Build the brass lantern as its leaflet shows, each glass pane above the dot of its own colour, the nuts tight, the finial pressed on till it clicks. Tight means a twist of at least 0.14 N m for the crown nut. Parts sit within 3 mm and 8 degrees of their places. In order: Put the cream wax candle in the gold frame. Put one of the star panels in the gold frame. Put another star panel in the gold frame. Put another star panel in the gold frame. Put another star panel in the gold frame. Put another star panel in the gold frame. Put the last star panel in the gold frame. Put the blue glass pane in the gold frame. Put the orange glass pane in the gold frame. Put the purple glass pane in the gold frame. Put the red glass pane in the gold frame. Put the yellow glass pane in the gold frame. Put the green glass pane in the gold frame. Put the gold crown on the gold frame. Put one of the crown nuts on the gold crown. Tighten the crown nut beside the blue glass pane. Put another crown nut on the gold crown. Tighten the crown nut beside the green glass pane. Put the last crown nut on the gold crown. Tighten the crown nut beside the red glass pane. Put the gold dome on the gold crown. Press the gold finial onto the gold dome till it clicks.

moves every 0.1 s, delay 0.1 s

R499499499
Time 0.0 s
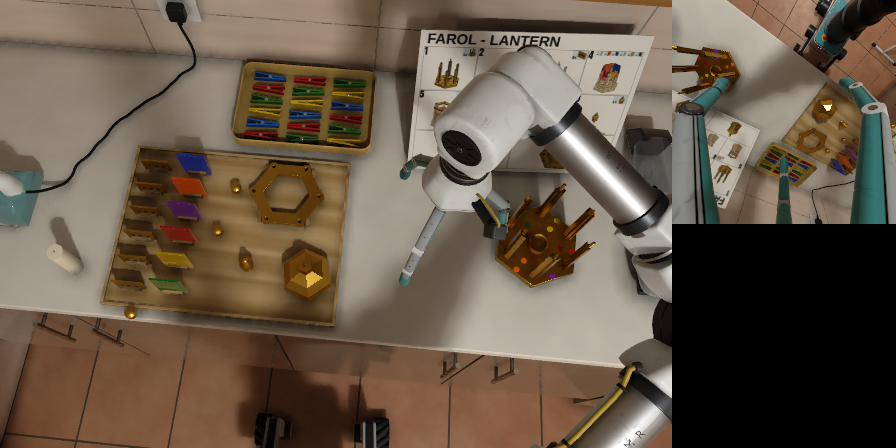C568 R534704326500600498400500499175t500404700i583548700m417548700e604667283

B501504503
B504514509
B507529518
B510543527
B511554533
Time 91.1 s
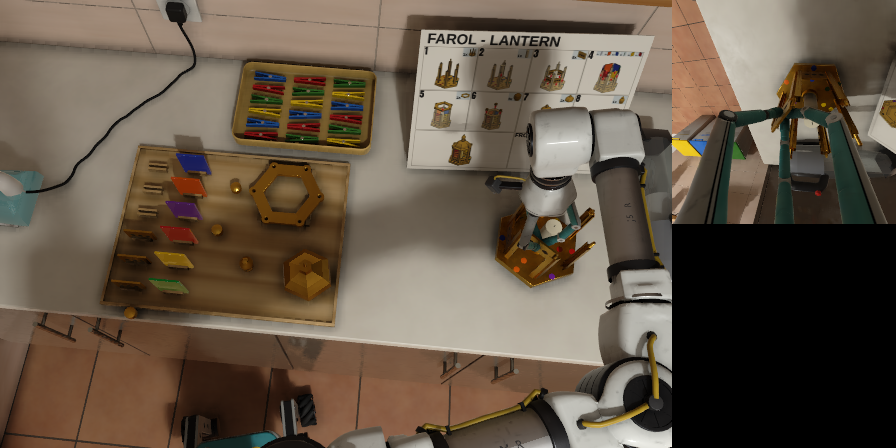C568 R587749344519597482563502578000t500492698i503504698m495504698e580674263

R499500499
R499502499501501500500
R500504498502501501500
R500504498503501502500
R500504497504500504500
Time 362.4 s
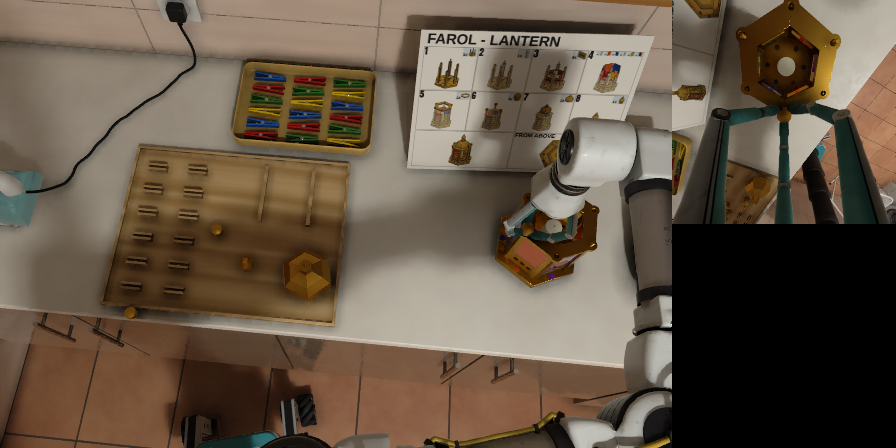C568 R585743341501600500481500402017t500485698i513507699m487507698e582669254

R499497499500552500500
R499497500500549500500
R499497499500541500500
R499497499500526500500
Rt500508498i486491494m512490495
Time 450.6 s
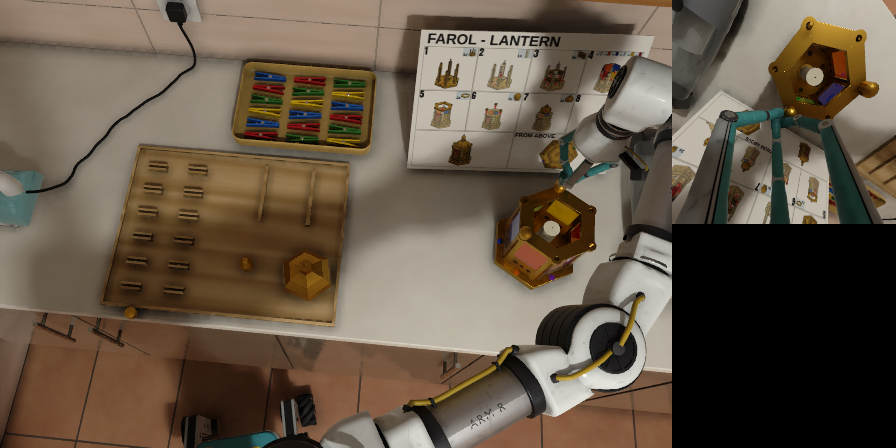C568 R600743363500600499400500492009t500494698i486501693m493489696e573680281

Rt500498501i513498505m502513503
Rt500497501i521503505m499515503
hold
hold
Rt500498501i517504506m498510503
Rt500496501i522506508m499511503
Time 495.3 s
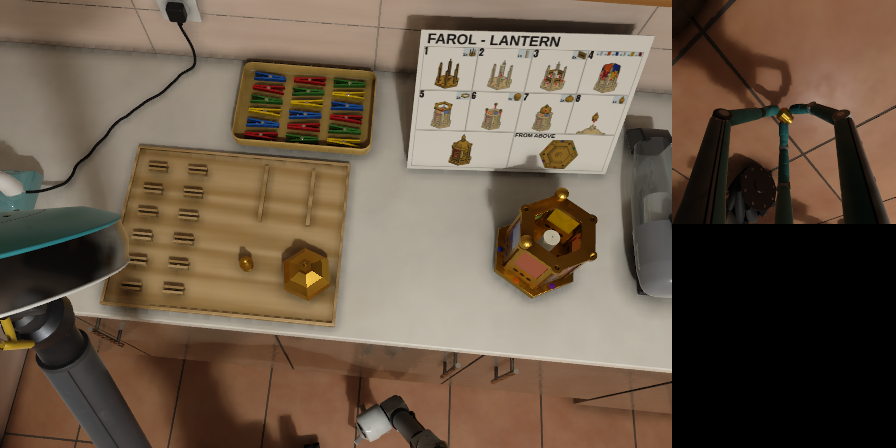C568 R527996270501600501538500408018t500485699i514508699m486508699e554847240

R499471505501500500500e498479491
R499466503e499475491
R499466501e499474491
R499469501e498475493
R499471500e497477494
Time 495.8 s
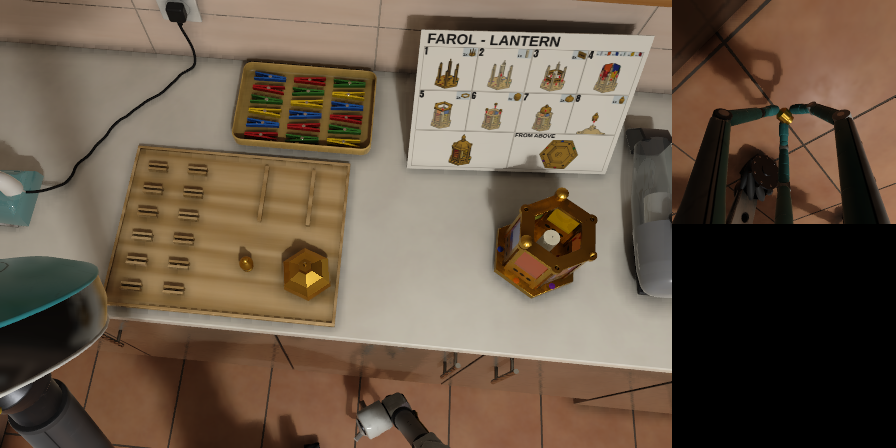C568 R527984272501600502538502408018t500485699i514508699m486508699e554838236

R499474498e496478494
R500474499e496478494
R500474498i495497499m506496498e496478495
R501474498e496477495
R500473497e496477495
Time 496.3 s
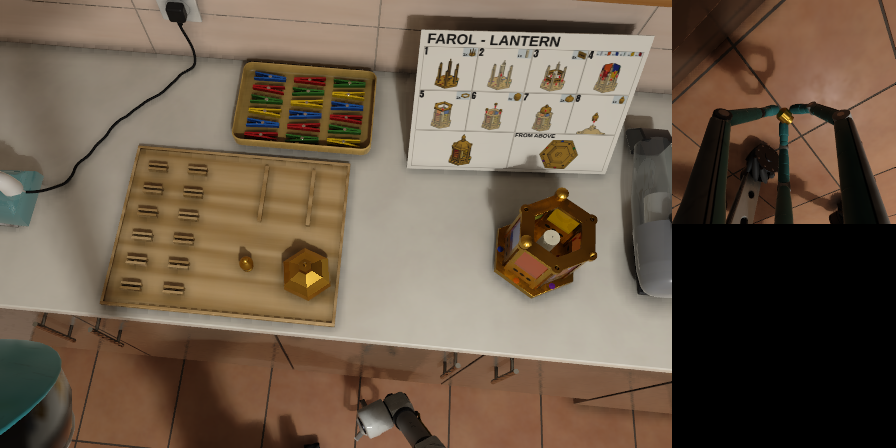C568 R527972272501600502538501408018t500485699i514508700m486508699e553826233

R500473497e496476495
R500473496e496476495
R500476496499500500500e494478496
R500481495e490482497
R500489495
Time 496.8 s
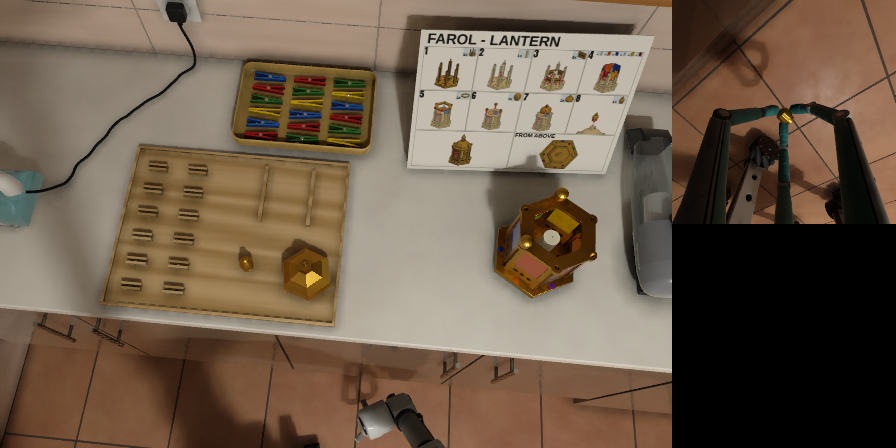C568 R527963270501600501538501408018t500485699i514508700m486507699e551816231

R500495496
hold
hold
hold
hold
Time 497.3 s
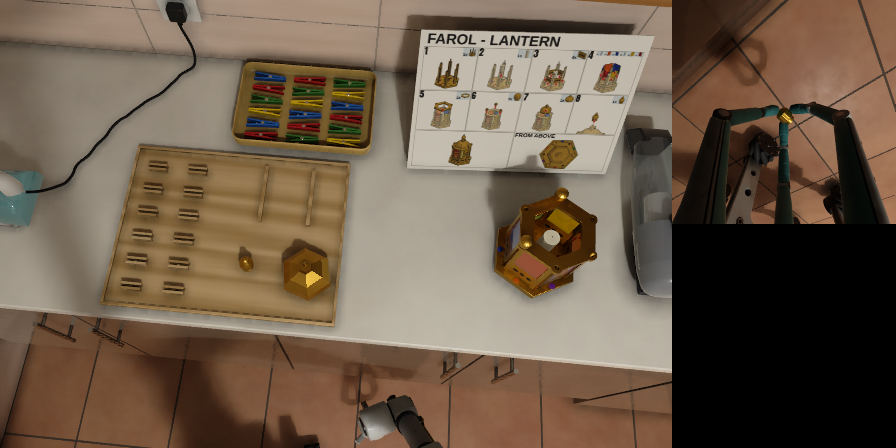C568 R527962269501600501538500408018t500485699i514508700m486507699e550815230

hold
R499497500
R499493501e499496501
R499488502e498491501
R499481503e497485500
R499476502e496480498
R499471501e498476497
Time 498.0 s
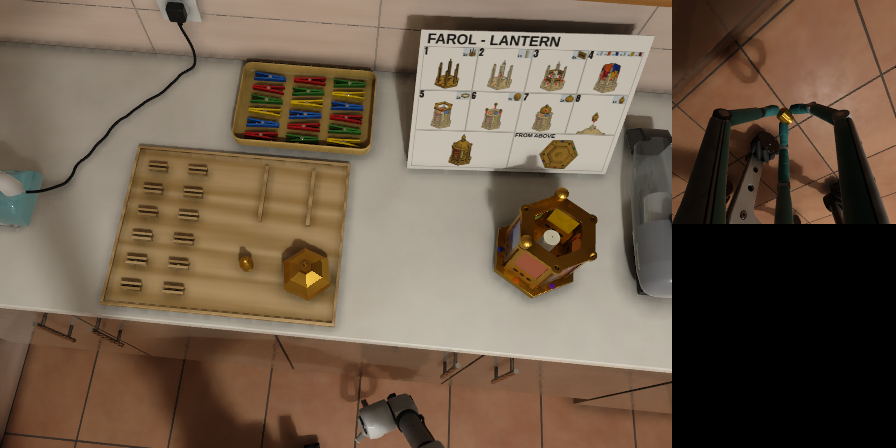C568 R527957270501600501538501408018t500485699i514508700m486507699e550811230

R499466500e502472497
R499467500e501472497
R500468500e500472497
R500471500e498474497
R500473499e497475498
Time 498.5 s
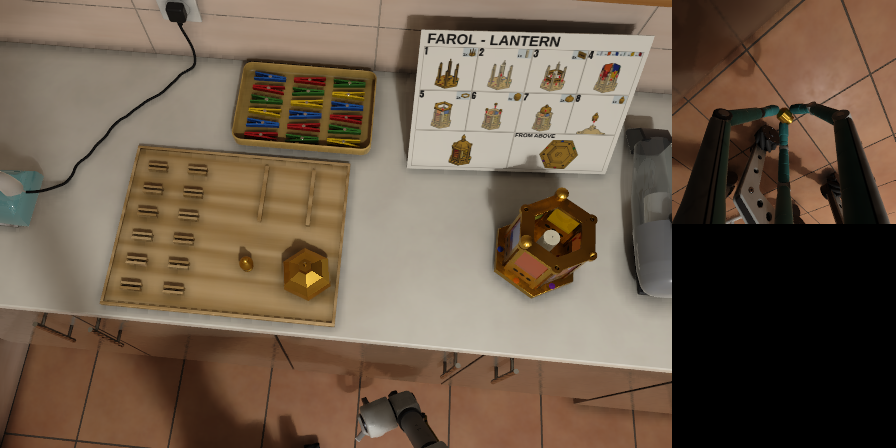C568 R527944271501600501538501408018t500485699i514508700m486507699e550799229

R499473499e497475498
R499473499e497475498
R499473499e497475498
R500473498e498475498
R500473499e498475498
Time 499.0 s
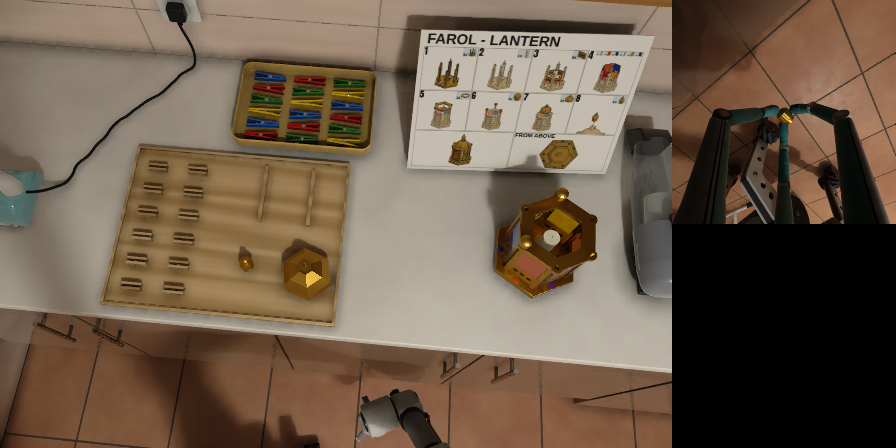C568 R527934270501600501538501408018t500485699i514508700m486507699e549789228

R500473499e498475498
R499474499e497476499
R499475498e497476499
R500474498e498475499
R500474498e497475499
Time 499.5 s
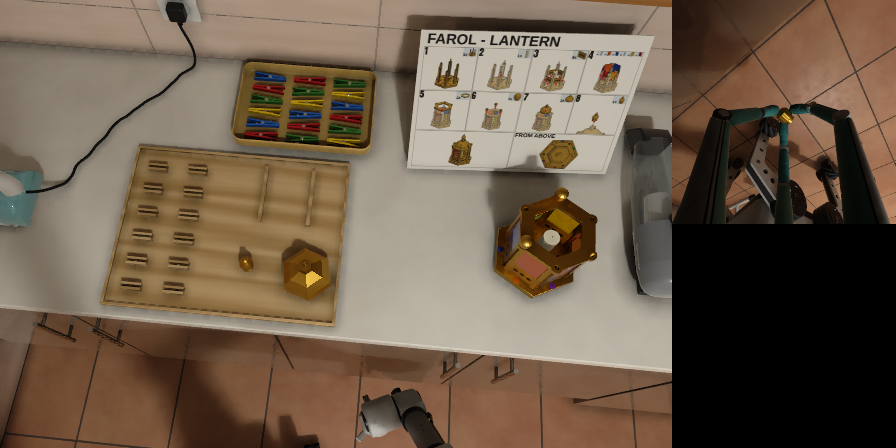C568 R527923270501600501538501408018t500485699i514508700m486507699e549778227

R500472498e498474499
R499472498e497474499
R499472498e497474499
R499472498e498473500
R500472498e498474500
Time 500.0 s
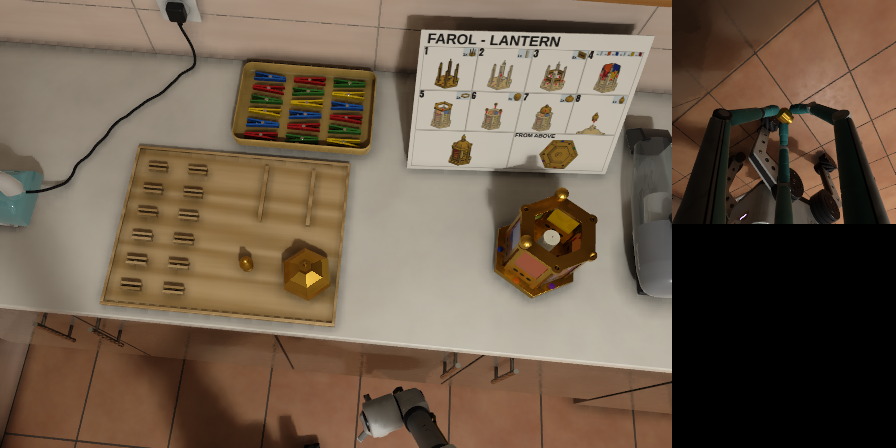C568 R527912270501600501538500408018t500485699i514508700m486507699e548767227

R500472499e498473501
R500474499e496475501
R499478499e492477502
R499483499e493483501
R499489499e496490501
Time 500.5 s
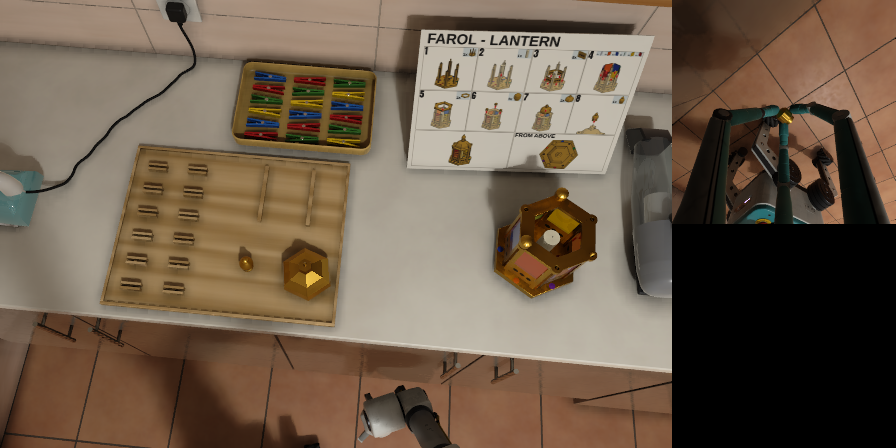C568 R527903269501600501538500407018t500485699i514508700m486507699e547758227

hold
hold
hold
R501492499
R501487499500499500500
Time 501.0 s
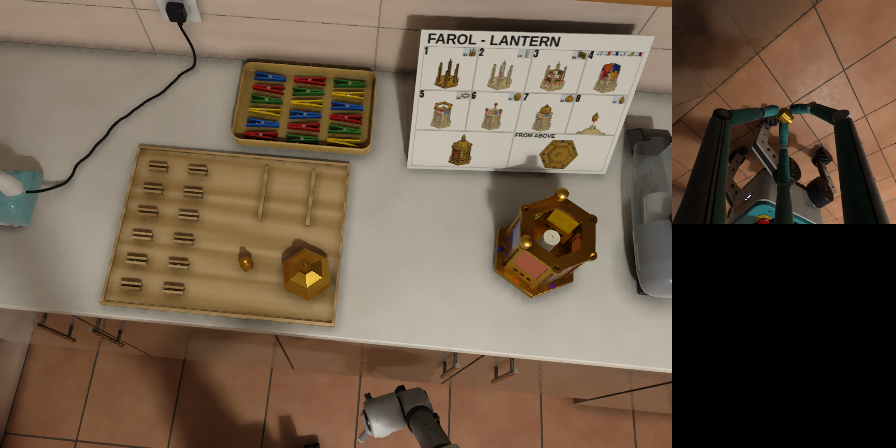C568 R527902269501600501538500408018t500485699i514508700m486507699e546755228

R503478499500497500500
R503471499500496500500
R505461498500495500500
R506454498500495500500
R508445498500494500500
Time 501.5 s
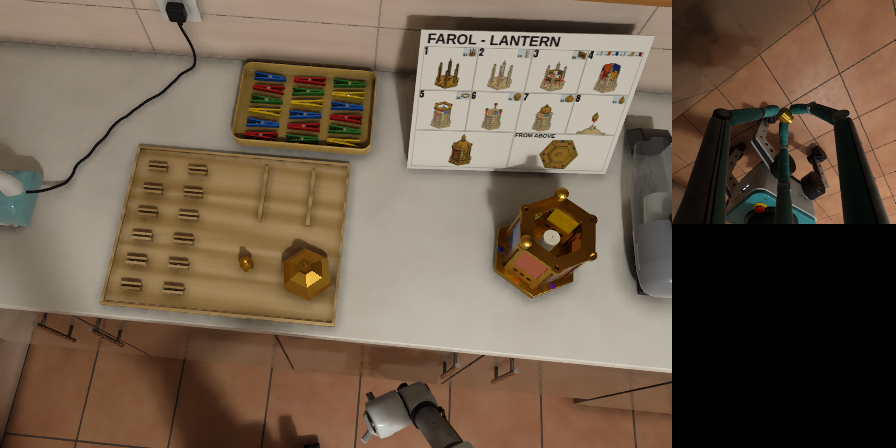C568 R529889269501600501543501410018t500485699i514508700m486507699e557747227

R508439499500493501500
R509435498501492501500i493496498m508496498
R509433497500492501500t500506498i492495497m508496497
R509433497500492500500m509496497
R509433498500492500500
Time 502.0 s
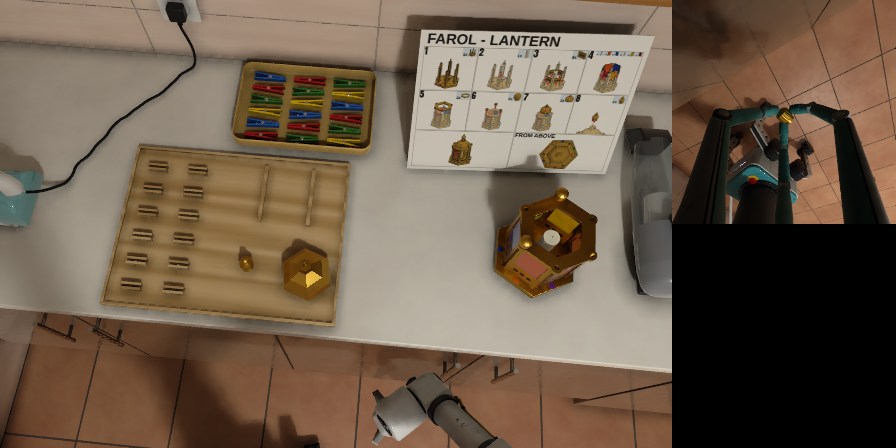C568 R533863270500600503552502415018t500486699i514508700m487508699e573727226

R509434498500492500500m508495497
R510434498500492501500
R509434499501491501500
R509434500501490502500
R507434501502488503500t500505499i493496498
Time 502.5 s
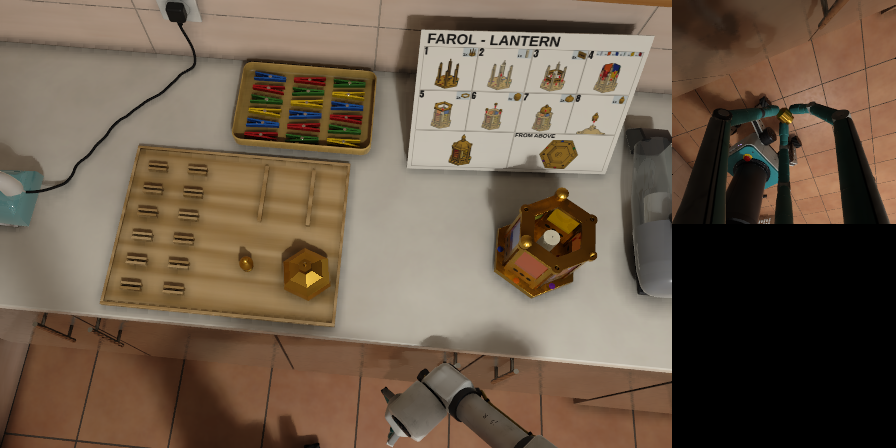C568 R538836270499600504563504422018t500486699i514508700m487508699e583704225

R507433501502486503500i492496497
R507433502503485504500i493497498m507496498
R507433503503485504500i492496497m508495497
R507434504503485504500i494497498m507496498
R507435504503485504500i493496497m508495497
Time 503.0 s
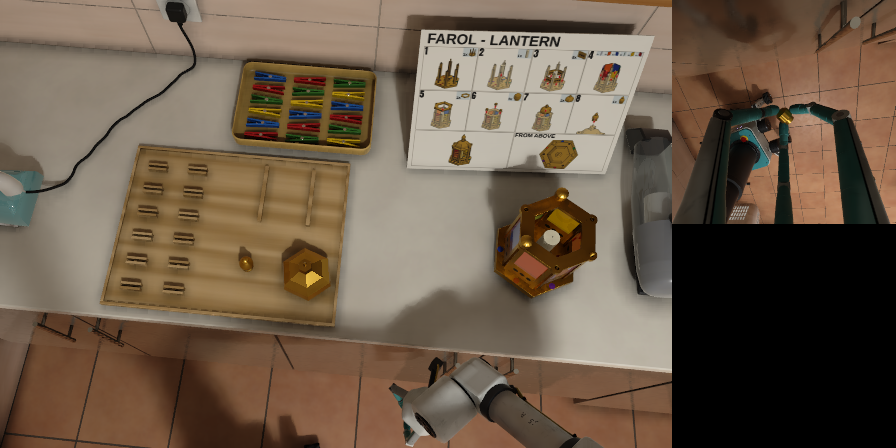C568 R541812272494600507576509435018t500485699i514508700m486507699e587682223

R507435503503485504500i492496497
R507434503503485504500e491435481
R507434503503485504500t499506498e489441475
R507434505503486505500i493496498
R506438510504487507500
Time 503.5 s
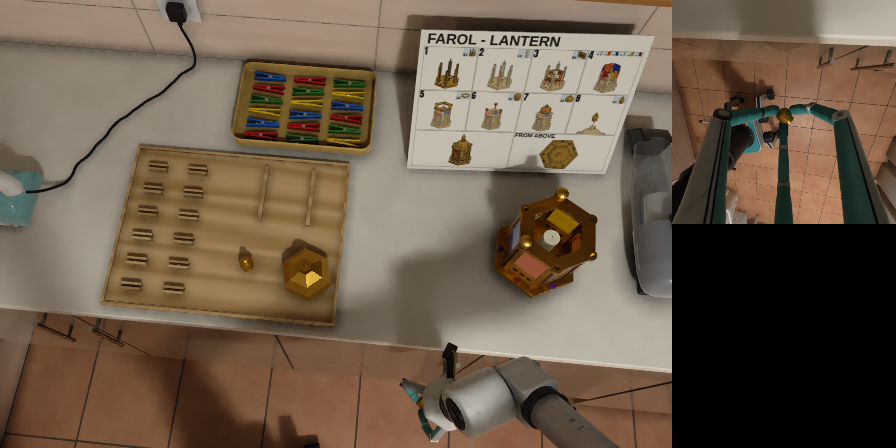C568 R544782276486599509588516456017t500486699i513508699m486507699e584649214

R504443519506488509500
R501457533509491513500
R499471544510495517500t500505499i494496498m507496498
R497482552511498520500t500503499i496497498m506497498
R498487556511500521500
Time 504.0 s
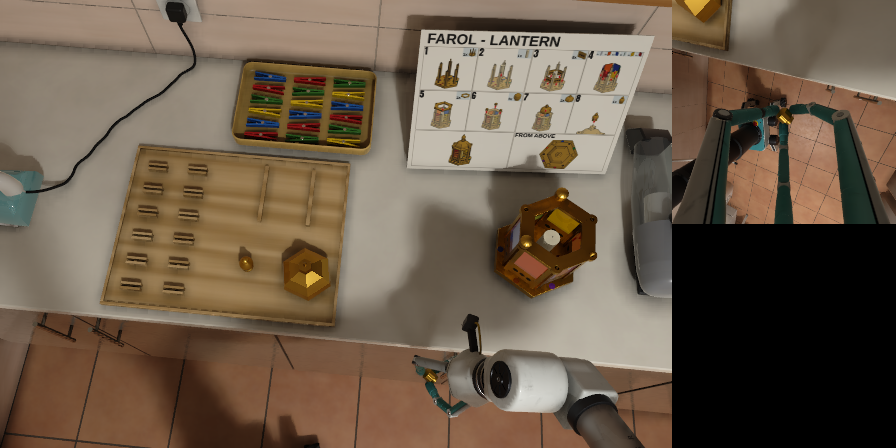C568 R543766288470594516588534468018t500486699i513508700m486507699e584646205

R497490556512501521500t500504499i494496498m507496498
R495493554513501521500t500505498i493496498m507495497
R490501550513503520500t500506498i492496498m508495497
R486510546513505519500
R484517542513507519500m508495497
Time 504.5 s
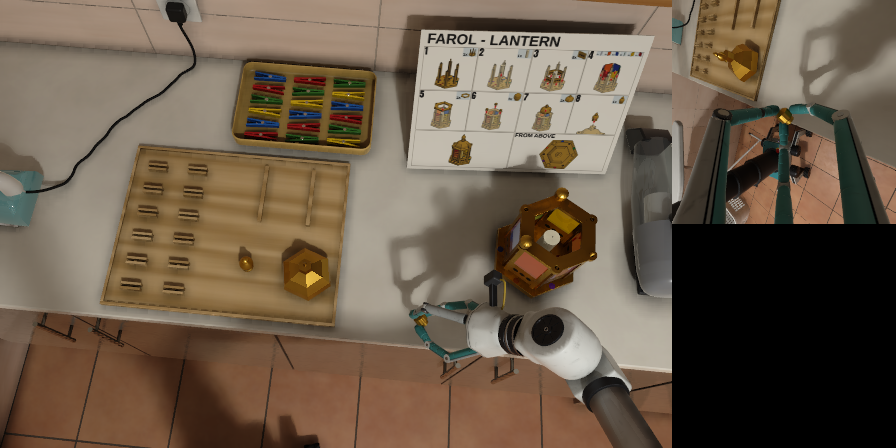C568 R539764313441574532570566475017t500486699i513508700m487507699e588668210

R483520539513507518500
R485520536512507517500
R485519532511507516500
R488518526509507513500
R489517520508506511500
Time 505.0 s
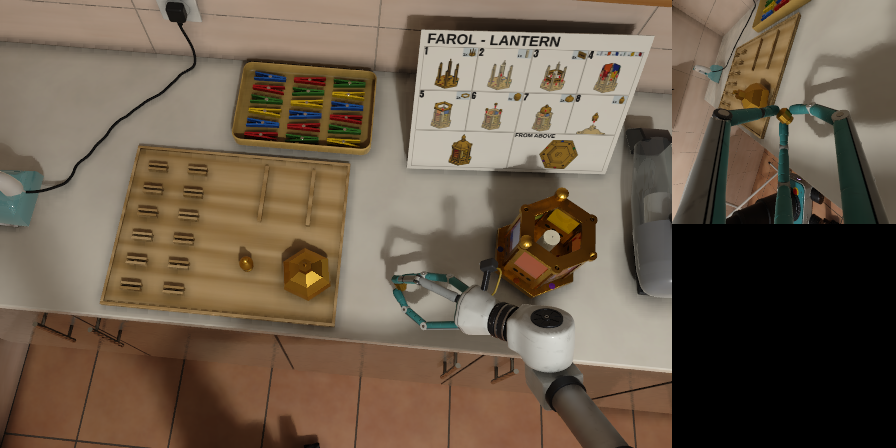C568 R532772329428551547549585481017t500486699i513508700m487507699e588681219

R490517514507505509500
R491516510506505508500t500503499i496497498m505497498
R492515506505504506500
R494511504504503504500m506496498
R496506501
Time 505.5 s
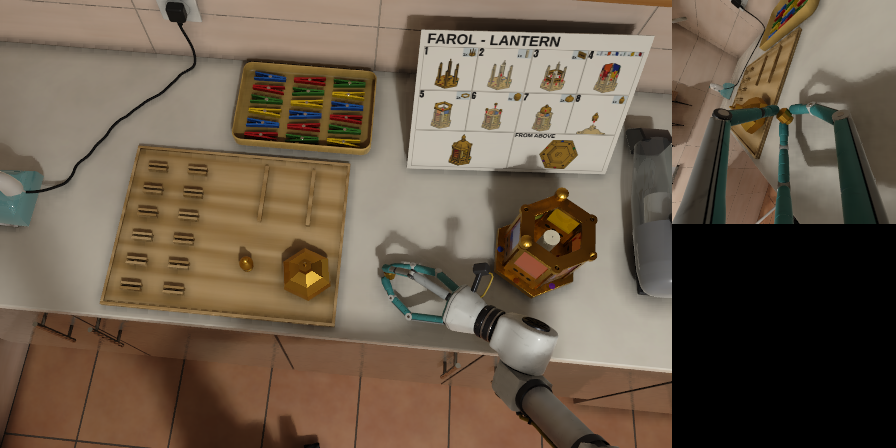C568 R528778334426540555538591485018t500485699i514508699m486508699e586687224

R498502500
hold
R499499499500501500500
hold
hold
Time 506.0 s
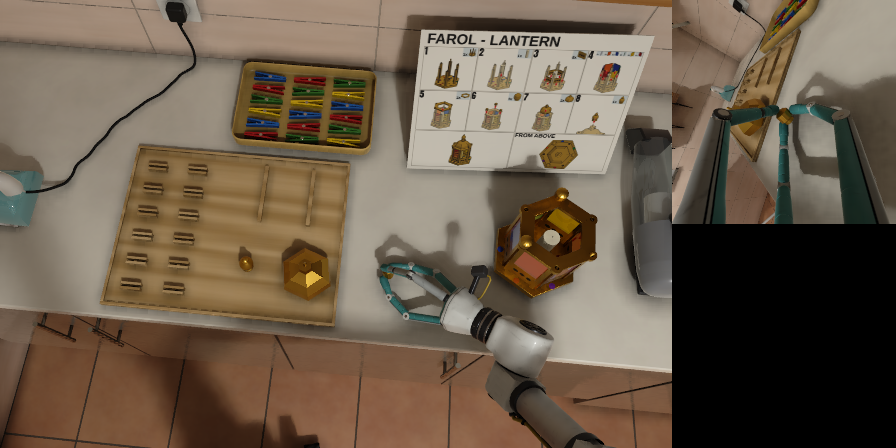C568 R528779335427538556537592486018t500485699i514508699m486507699e586688225

hold
R499499498501499500500
R499501498
R499504499502499500500
R499505499502499501500
R499506499
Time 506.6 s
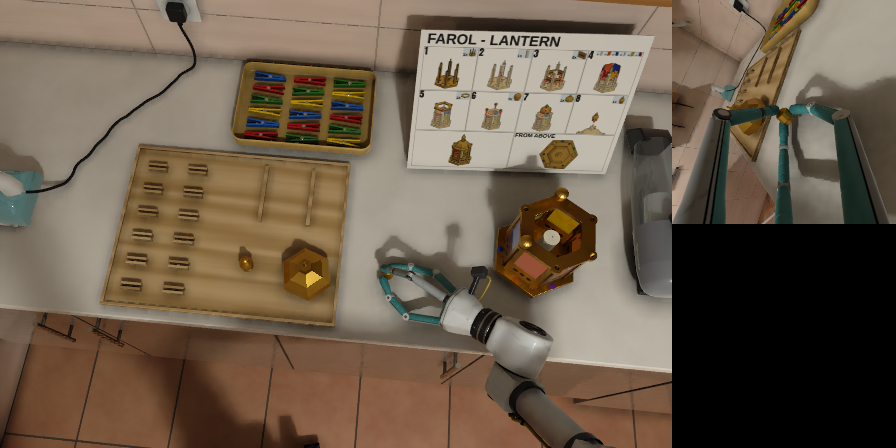C568 R528780334426537556537592487018t500485699i514508699m486507699e586689226

R499505498
R499504498501500500500
R499503499
R499502499
hold
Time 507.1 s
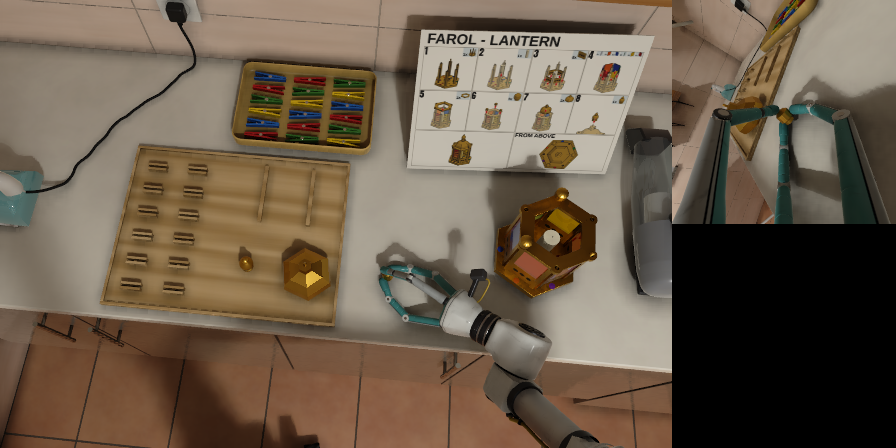C568 R528783334425536556536593489018t500485699i514508699m486507699e585691227

Rt500505499
Rt500506499i495497499m507497498
Rt500507498i494496498m508496497
hold
Rm509497497
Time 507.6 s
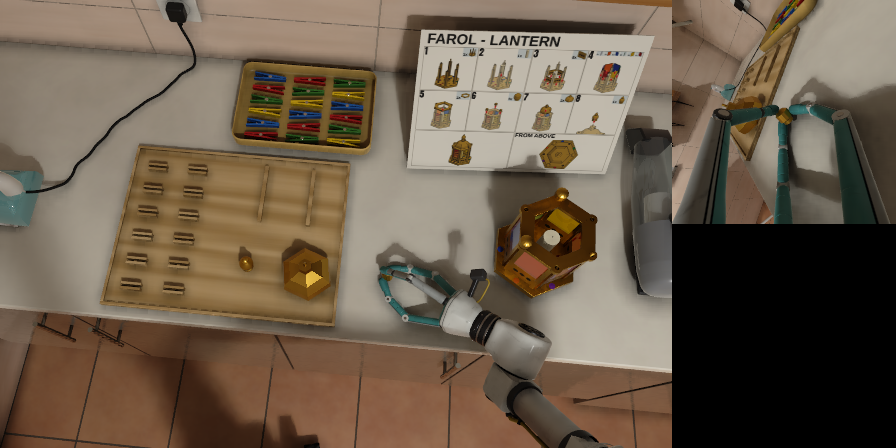C568 R528783334425536556536593489017t500485699i513507699m486506699e585691227

hold
R499499499500500499500
R499497499500500498500
R499496499499500497500
R499494499499499496500
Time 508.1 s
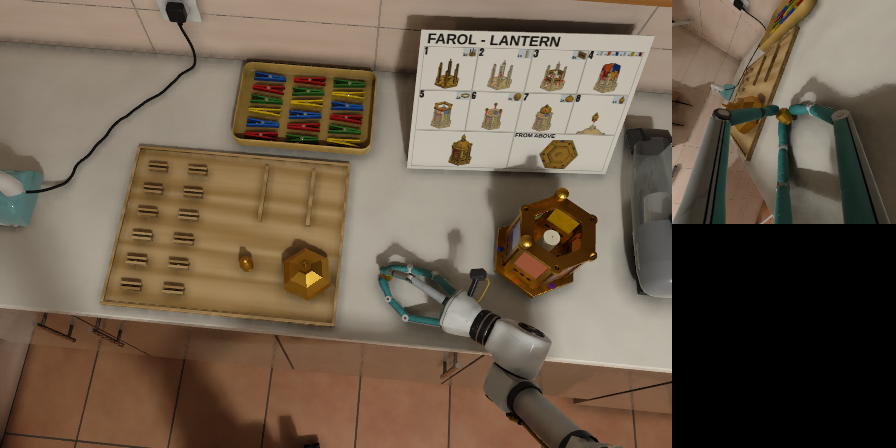C568 R528783335426537556537592488017t500485699i513507699m486506699e585690227

R499493499498499496500
R498492499498499495500t500505499i495497499m506496498
R498493499498499495500t500504499i496497499m505496498
R498494499498499494500
R499495500497498494500
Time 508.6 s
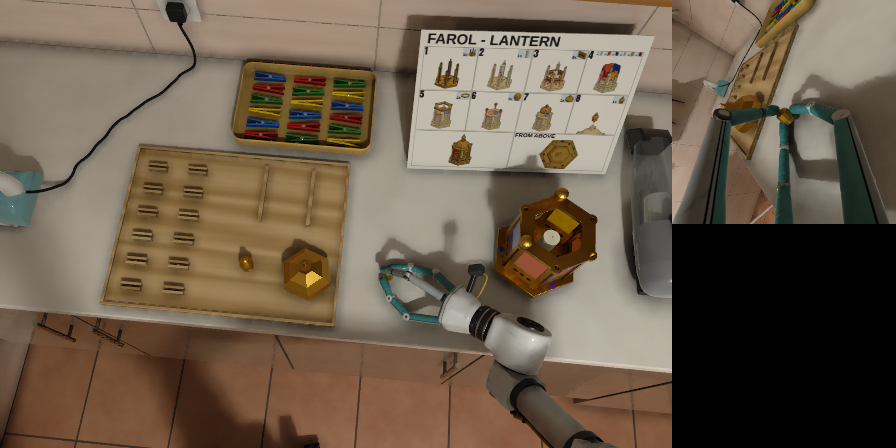C568 R528781334428543554543589487018t500486699i514508700m487508699e586689226

R498496500496498492500
R498496500494497490500
R498496500493497488500
R497495500492496486500
R497495500491496484500
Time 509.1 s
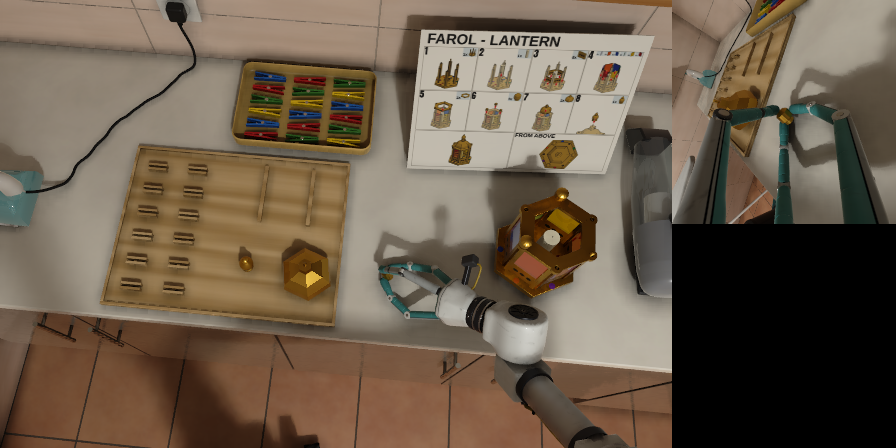C568 R528780335433556548556581482018t500486699i514508700m487508699e586687225

R496495501490496482500
R497495501489496481500t500505498i494497498m507494497
R497496501488496480500i493497498
R498497501488495479500t500506498m508493497
R498497501488496479500m507494498
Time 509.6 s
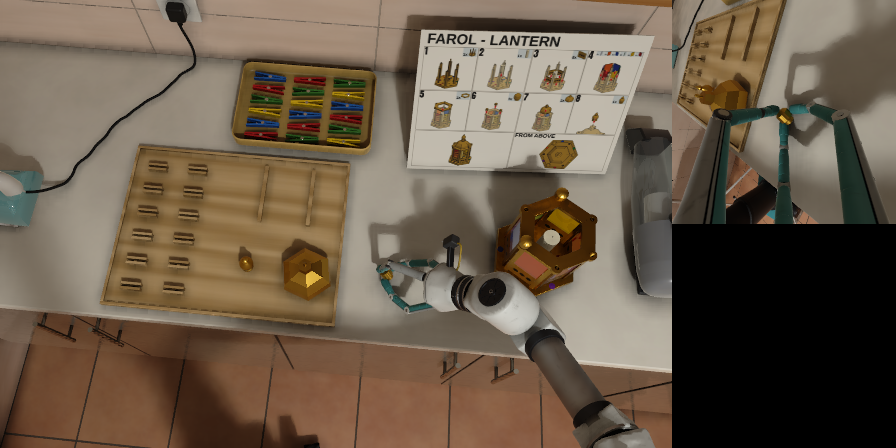C568 R527779335448578535575561476017t500486698i513508700m487507699e585687230

R497497502488496479500i494496498
R497497502489496480500
R497497502490496481500
R497497501491497483500
R497496500492497486500
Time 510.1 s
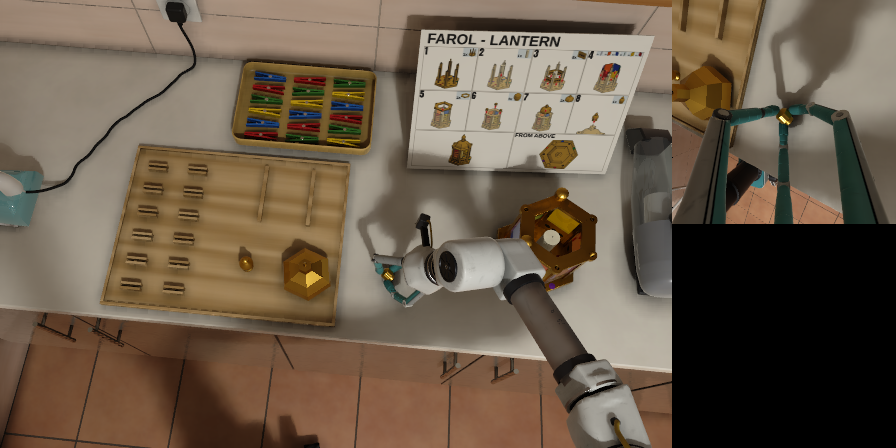C568 R527779335469592521590536474017t500486698i513508700m486507699e581688240

R497497500493498488500e489498523
R497498500495498490500
R498500500496498492500
R498501499496499493500
R498502499496499494500
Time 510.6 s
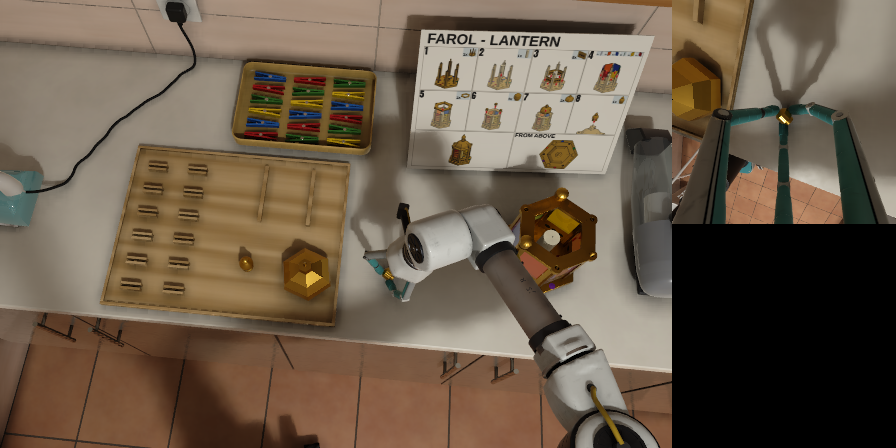C568 R527779335484598512595518475017t500486698i513508700m486507699e576687249

R498502500496499494500
R498503500497499495500
R498503499497500496500i495496498m508495496
R499502498498500497500
R499500498499500498500
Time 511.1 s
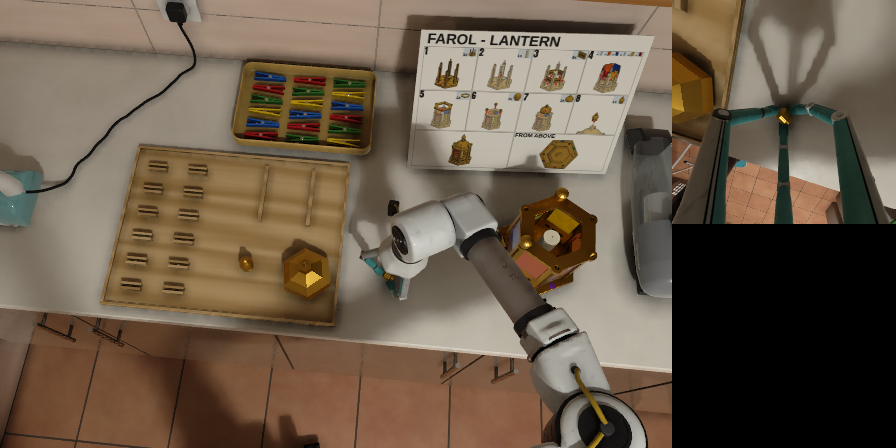C568 R527780336492600506596509475017t500486698i513507700m487507699e573688254

hold
hold
R499499499
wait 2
R499499499499500498500
R498500499498500497500
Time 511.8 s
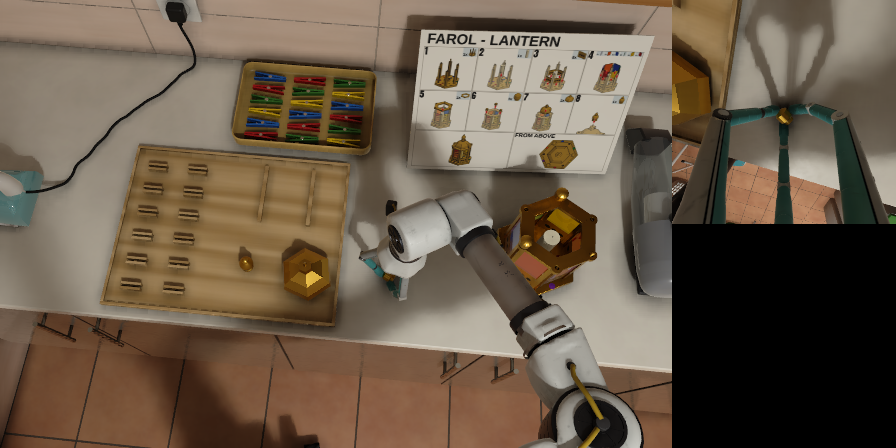C568 R527781336494600506597508475017t500486698i513507700m487507698e572688255

R498501500498500496500
R498501500498500497500
R499500499i495497498m507494497
R499500498t500504499i496498499m505495498
Rt500501500i499499500m502498500
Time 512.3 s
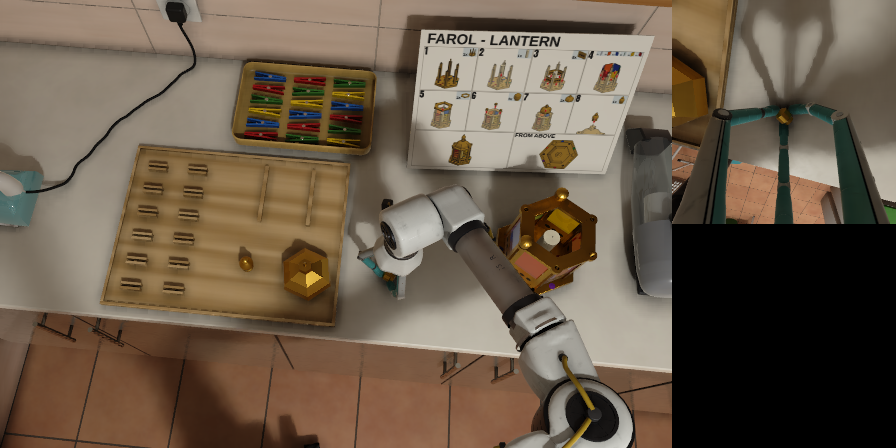C568 R527782336498600503597503475017t500486698i513507699m487507698e571688258

Rt500499500i500501500m500501500
R499499499t500499500i501501500m499501500
R499498499t500498499i502502500m499501499
Rt500498500i503502501m498501500
Rt500494500i508505500m495503500
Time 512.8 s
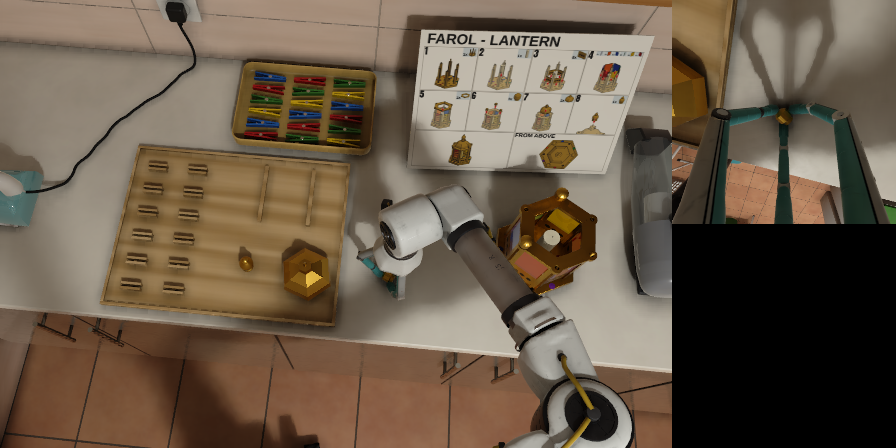C568 R527782336498600503597503475021t500483698i514508699m485508698e571688258

Rt500493501i509506500m494504501
Ri508505500
Ri502501500
Rt500499500i499499500
hold
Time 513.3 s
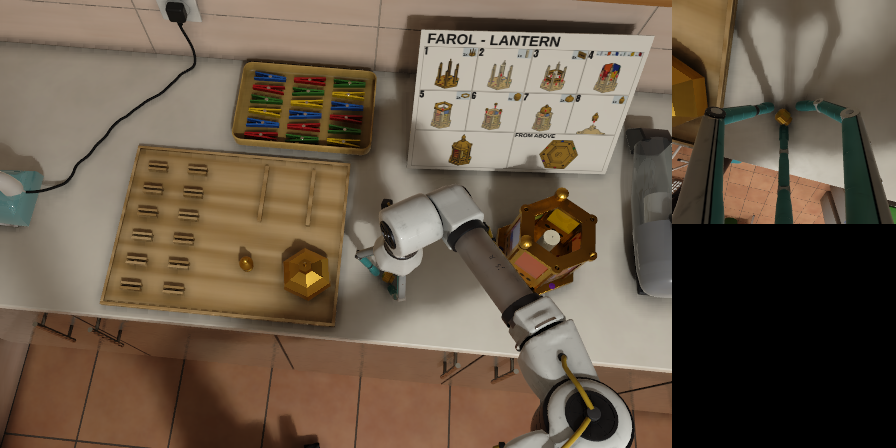C568 R527781336498600503597503475037t500476699i523514699m479512699e571688258

hold
hold
hold
R498498498
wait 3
R499498499500505499500
R498498499499510499500
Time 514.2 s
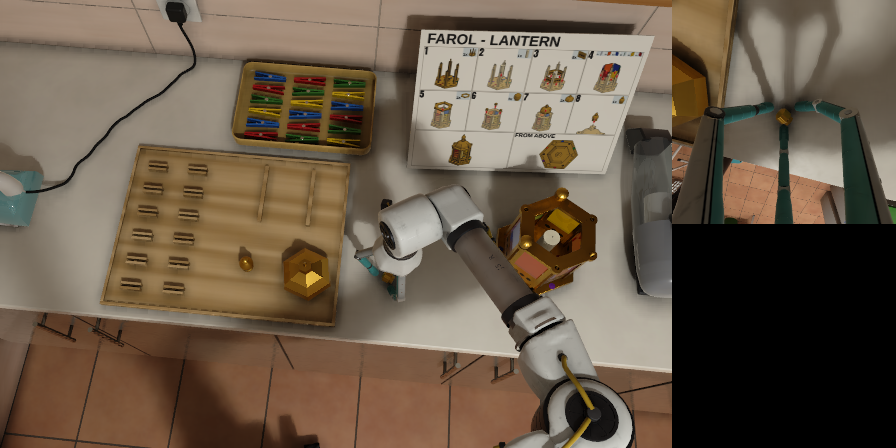C568 R527781335498600503597503475037t500476699i522513699m479512699e571688258

R495498500499515498500
R494498501499517498500
R492499502499516498500
R493499502499513499500
R493499502
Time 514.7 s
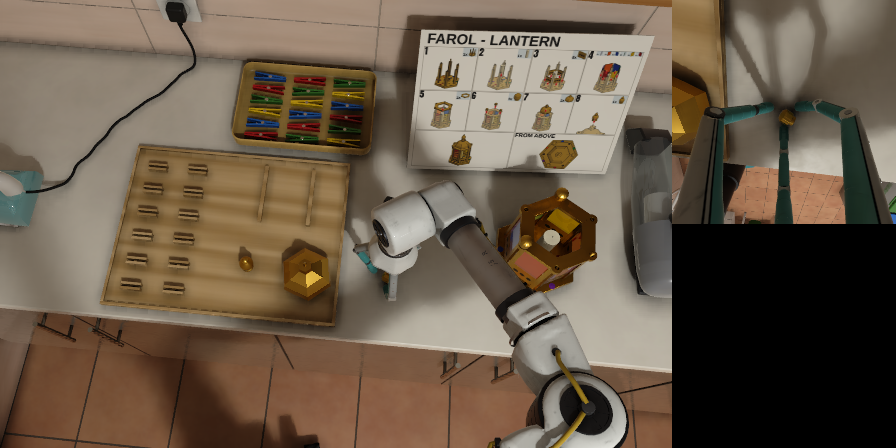C568 R526781335501600502590500456037t500475699i522513699m479512699e569688260

R494500502
hold
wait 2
Rt500502500i498499500m502499500
Rt500504500i496498500m504498500
Rt500504500i496498500
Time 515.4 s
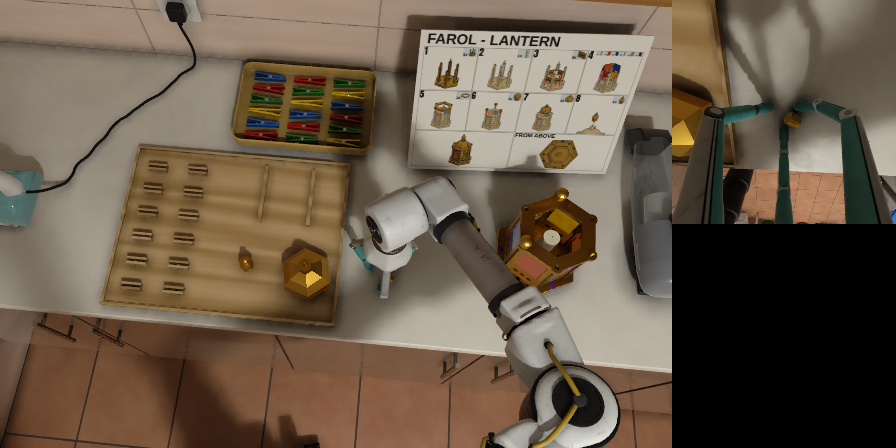C568 R524782336501600501588500452035t500477699i521512699m480512699e568689261

Rt500504500i496498500m504498500
Rt500504500i496498500m504498500
Rt500500501i500499500m500500501
Rt500503499i495497498m505497498
Rt500505498i492495497m508495497
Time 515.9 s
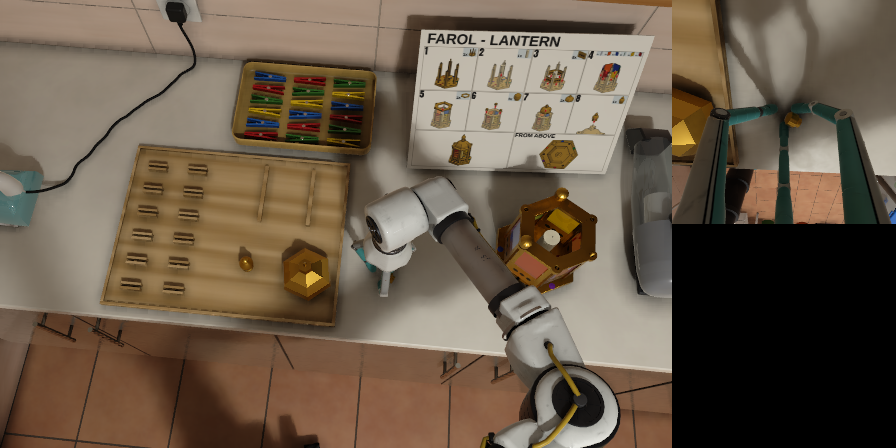C568 R524781336501600501588500452025t500481700i517509699m484509700e568689261

Rt500506498
Rt500504499i492497498m508497498
Ri492498498m508498498
hold
hold
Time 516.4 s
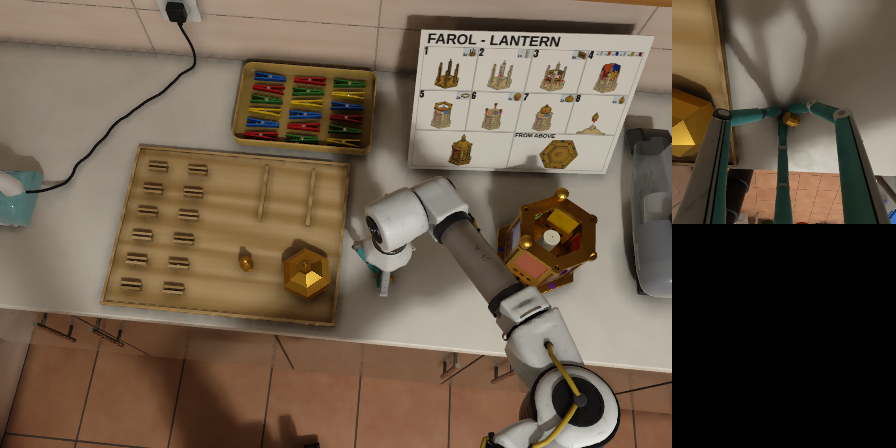C568 R524782336501600501588500452016t500488697i515506698m485506698e568689261

hold
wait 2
R499495498
R499492498501501501500
R499490498502501502500
R500491498502501504500
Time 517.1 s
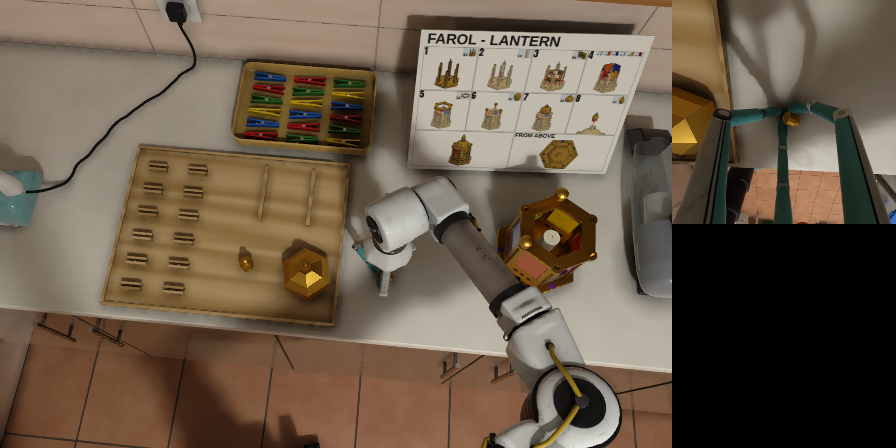C568 R524780336500600502587501451016t500488697i515506698m485506698e568688261

R501494498503500506500
R501496498504500507500
R502496497506500509500
R502497497507500511500
R503497496509500514500
